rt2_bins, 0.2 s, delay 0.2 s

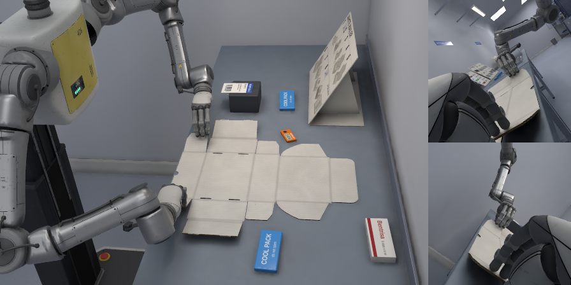R 397 -167 33, 0 51 -86, -1 86 51, 20, tips 16 32 134, 25 69 135, 6 69 135, -11 69 131. L 397 227 34, 9 -51 -85, -15 84 -52, 20, tips 16 -32 134, 25 -68 135, 6 -69 136, -11 -69 131. Base. Camera 771 -1215 988, -18 81 -56, 98 17 -8

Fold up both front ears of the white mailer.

0 128 136 142 128 128 128 207 128 128 128 128 128 128 128 128 128 128 128 128 128 120 142 128 128 128 206 128 128 128 128 128 128 128 128 128 128 128 128 128 128 128
